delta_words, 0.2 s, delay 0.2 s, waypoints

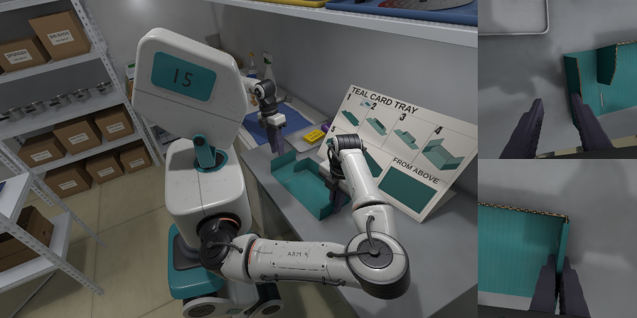R 218 660 478, 0 100 0, 48 0 -87, 6. L 67 615 746, 11 97 -20, 47 -23 -85, 41. Base. Camera 1538, -10 64 76, 99 15 0

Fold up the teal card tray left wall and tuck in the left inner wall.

R left 1 down 4 away 1 tipaway 0 close 1 L right 12 down 3 near 22 tipnear 15 tipright 8 open 18 B500500500
